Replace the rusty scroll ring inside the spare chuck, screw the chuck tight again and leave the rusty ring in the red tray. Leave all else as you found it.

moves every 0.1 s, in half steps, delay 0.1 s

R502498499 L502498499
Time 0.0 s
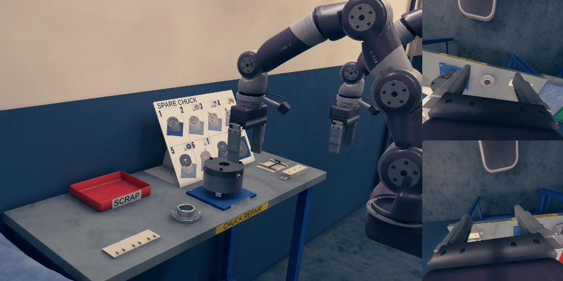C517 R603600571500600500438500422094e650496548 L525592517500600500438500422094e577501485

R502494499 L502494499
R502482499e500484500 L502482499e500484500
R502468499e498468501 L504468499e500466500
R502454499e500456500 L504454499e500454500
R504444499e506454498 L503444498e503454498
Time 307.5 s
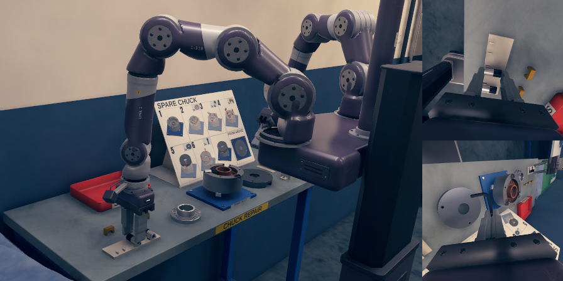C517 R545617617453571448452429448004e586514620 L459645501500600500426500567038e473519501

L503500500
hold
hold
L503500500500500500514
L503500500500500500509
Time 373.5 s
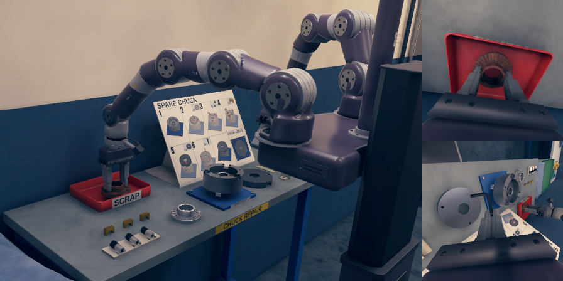C517 R545617617453571448452429448004e586514620 L434643572500600500433500426051e479541542

hold
hold
hold
hold
hold
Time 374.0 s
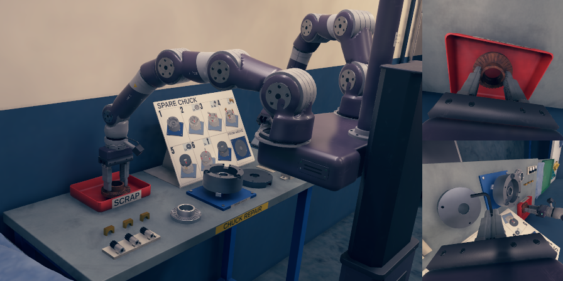C517 R545617617453571448452429448004e586514620 L434643572500600500433500426051e479541542

hold
hold
hold
hold
hold
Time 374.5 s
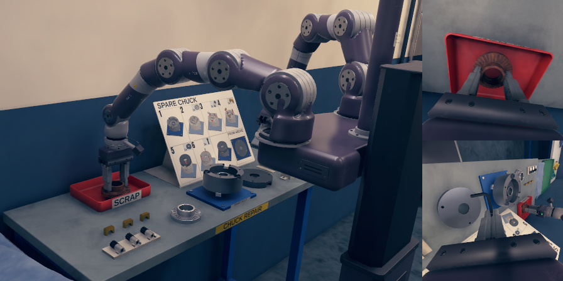C517 R545617617453571448452429448004e586514620 L434643572500600500433500426051e479541542

hold
hold
hold
hold
hold
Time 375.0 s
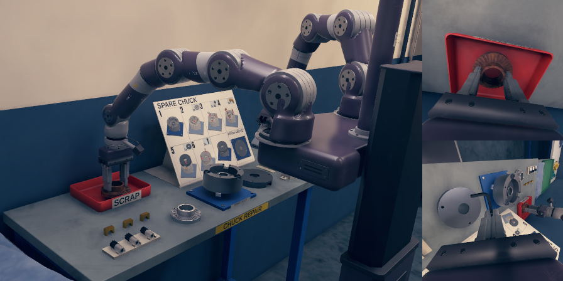C517 R545617617453571448452429448004e586514620 L434643572500600500433500426051e479541542

hold
hold
hold
hold
hold
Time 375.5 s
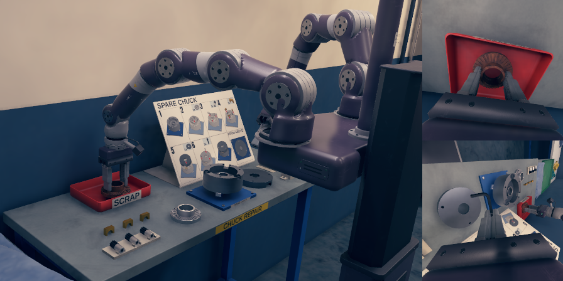C517 R545617617453571448452429448004e586514620 L434643572500600500433500426051e479541542

hold
hold
hold
hold
hold
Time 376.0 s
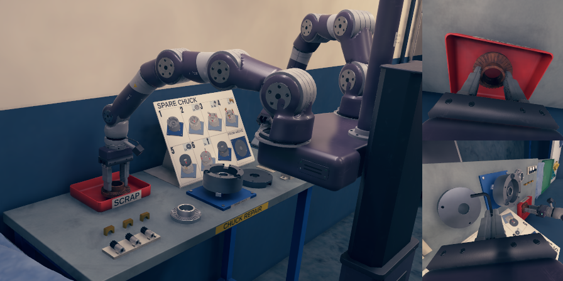C517 R545617617453571448452429448004e586514620 L434643572500600500433500426051e479541542

hold
hold
hold
hold
hold
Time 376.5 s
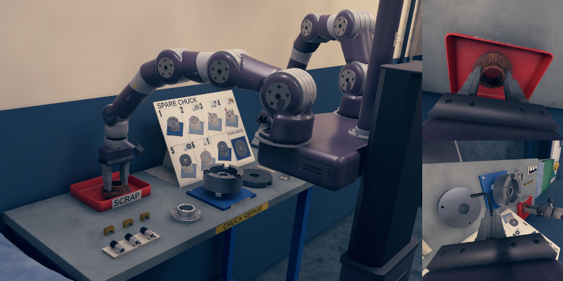C517 R545617617453571448452429448004e586514620 L434643572500600500433500426051e479541542

hold
hold
hold
hold
hold
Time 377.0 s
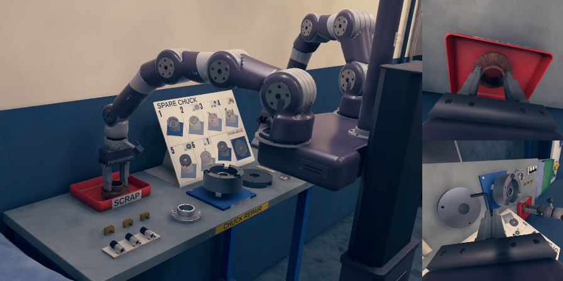C517 R545617617453571448452429448004e586514620 L434643572500600500433500426051e479541542

hold
hold
hold
hold
hold
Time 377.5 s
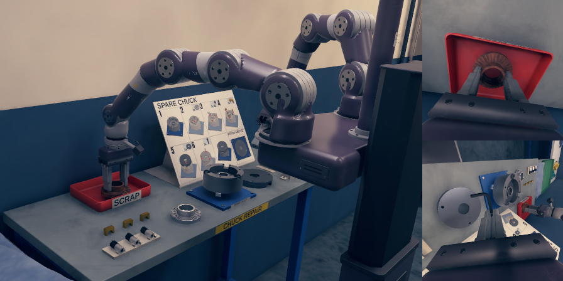C517 R545617617453571448452429448004e586514620 L434643572500600500433500426051e479541542

hold
hold
hold
hold
L503496500
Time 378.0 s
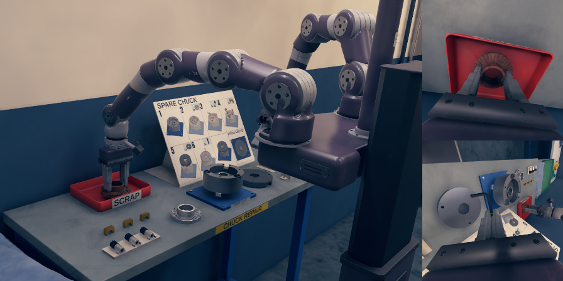C517 R545617617453571448452429448004e586514620 L434643572500600500433500426051e479541542

hold
L500498500
L500498500
L501500499
L500500500
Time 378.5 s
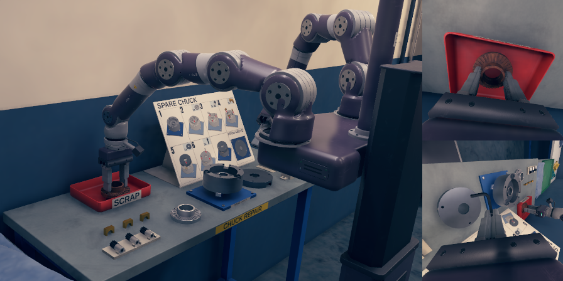C517 R545617617453571448452429448004e586514620 L433644572500600499433500426051e479542542

L500500500
L500498500
hold
hold
hold
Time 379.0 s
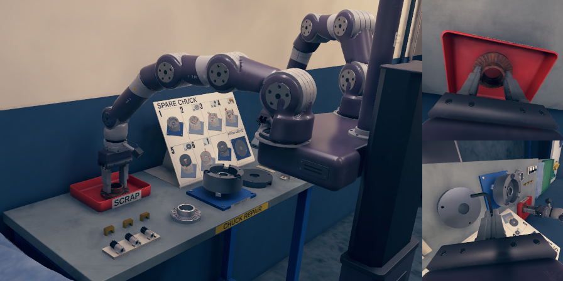C517 R545617617453571448452429448004e586514620 L433645572500600500433500426051e479544543

L503496497
hold
hold
L503494500
hold
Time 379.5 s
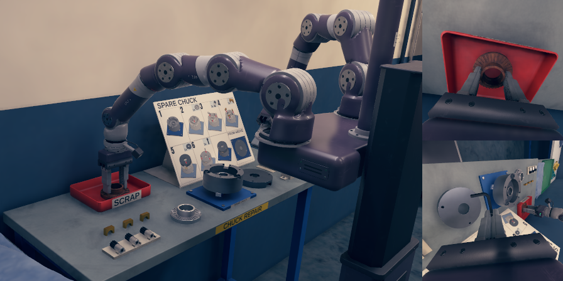C517 R545617617453571448452429448004e586514620 L433646572500600500433500426051e479544542

hold
L501496499
L501498499
hold
hold
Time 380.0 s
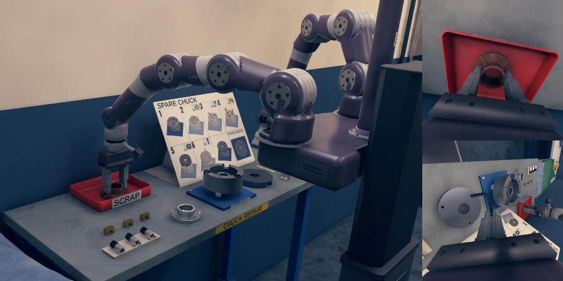C517 R545617617453571448452429448004e586514620 L433646572500600500433500426051e479544543

L501502499500500500514
L501502499500500500511
hold
L503498497
hold
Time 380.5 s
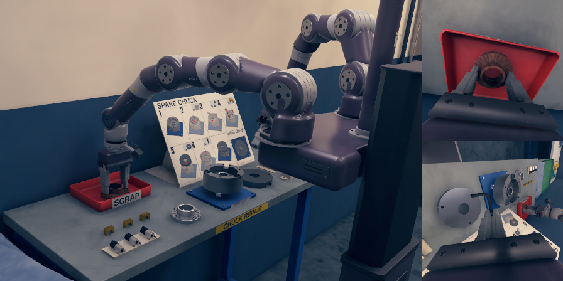C517 R545617617453571448452429448004e586514620 L433646572500600500433500426062e479545543

hold
hold
L501492499
L504484499
L507472496
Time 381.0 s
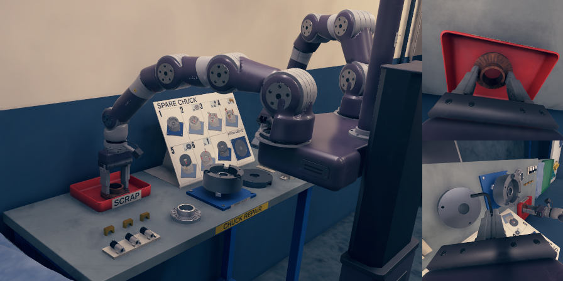C517 R545617617453571448452429448004e586514620 L433646572500600500433500426062e479545543

L513462493
L526458487
L542460477
L557460470
L570462467
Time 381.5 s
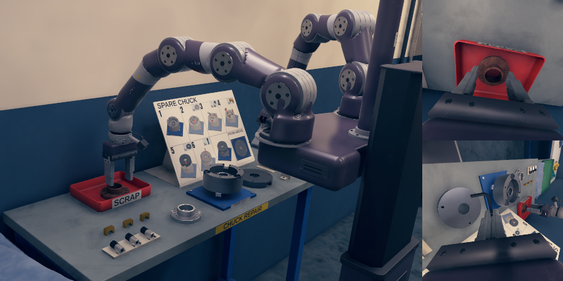C517 R545617617453571448452429448004e586514620 L438637570499600500433500426062e480531542

L577466463
L580476460
L582488461
L582496461
L583502460
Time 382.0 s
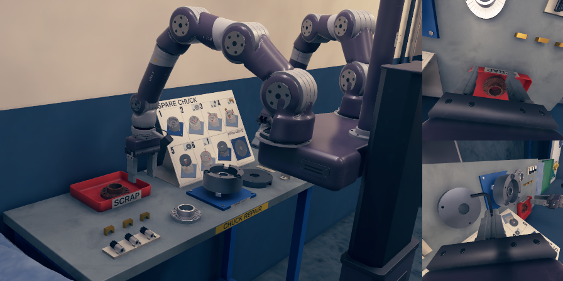C517 R545617617453571448452429448004e586514620 L457630561499600500433499426062e487513539

L585506458
L583506460
L577506463
L567510466
L557516470
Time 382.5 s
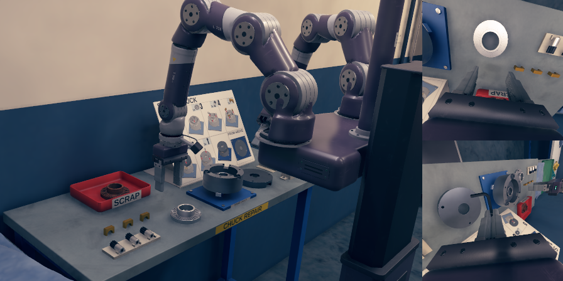C517 R545617617453571448452429448004e586514620 L478632551499600500433499426062e494507539

L549522476
L539524480
L529522484
L517520489
L509518495
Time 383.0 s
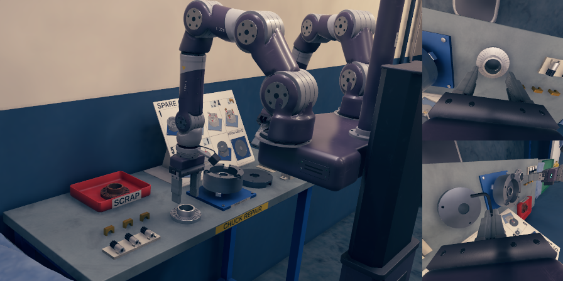C517 R545617618453571448452429448004e586514620 L489637545500600500433500426062e495511540

L503514497
L501510499
L501506499
hold
hold
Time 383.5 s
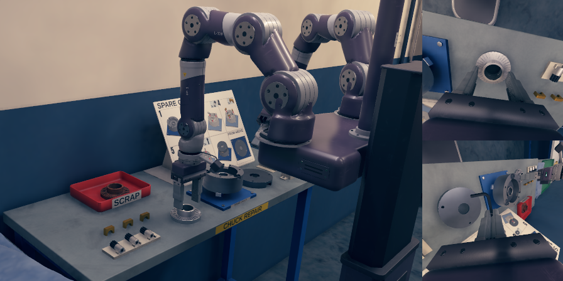C517 R545617618453571448452429448004e586514620 L490641544500600500433500426062e494514541

hold
hold
L500500497
hold
hold
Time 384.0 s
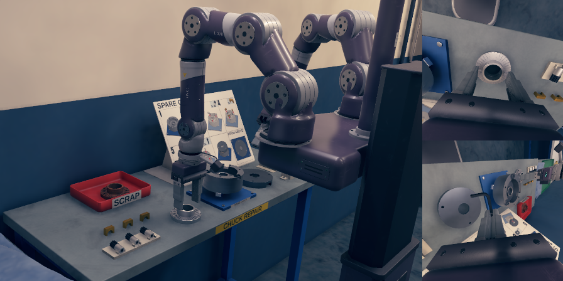C517 R545617618452571448452429448004e586514620 L490641544500600500433500426062e494514541

L501498499
hold
hold
hold
hold
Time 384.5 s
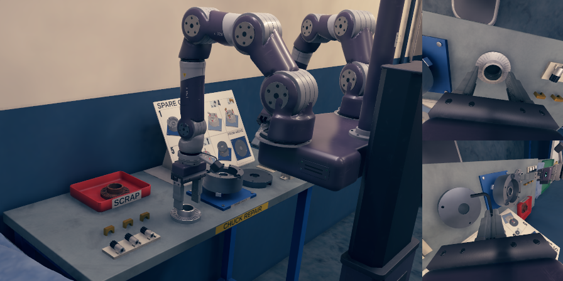C517 R545617617452571448452429448004e586514620 L490641544500600500433500426062e494514541

hold
hold
hold
hold
hold
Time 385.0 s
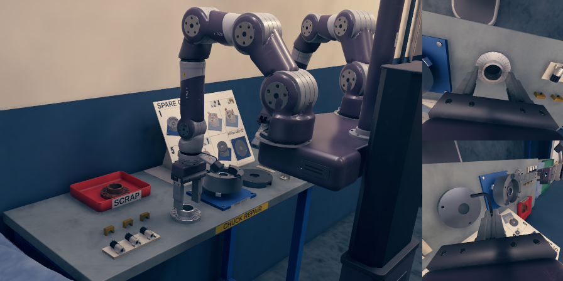C517 R545617617453571448452429448004e586514620 L490641544500600500433500426062e494514541

hold
hold
hold
hold
hold
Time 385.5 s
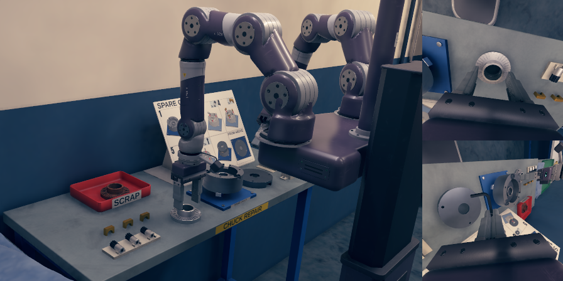C517 R545617617453571448452429448004e586514620 L490641544500600500433500426062e494514541

hold
hold
hold
hold
hold
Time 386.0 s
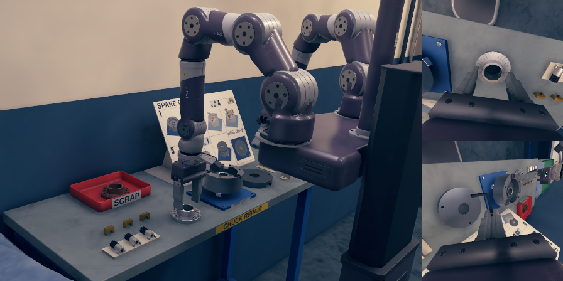C517 R545617617453571448452429448004e586514620 L490641544500600500433500426062e494514541

hold
hold
hold
hold
hold
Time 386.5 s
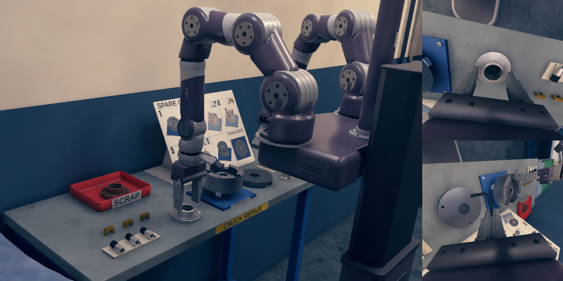C517 R545617617453571448452429448004e586514620 L490641544500600500433500426062e494514541

hold
hold
hold
hold
hold
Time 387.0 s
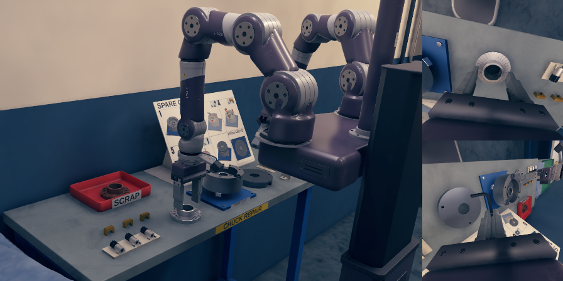C517 R545617617453571448452429448004e586514620 L490641544500600500433500426062e494514541

hold
hold
hold
hold
hold
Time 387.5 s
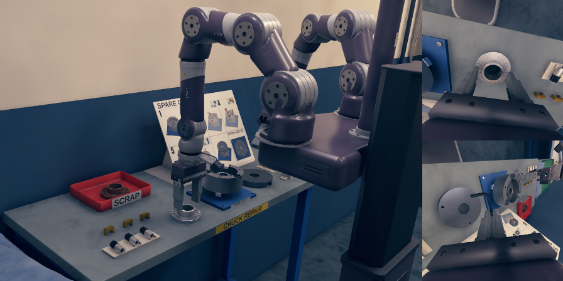C517 R545617617453571448452429448004e586514620 L490641544500600500433500426062e494514541

hold
hold
hold
hold
hold
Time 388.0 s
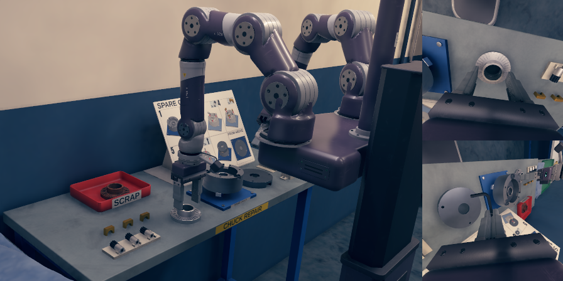C517 R545617617453571448452429448004e586514620 L490641544500600500433500426062e494514541

hold
hold
hold
hold
hold
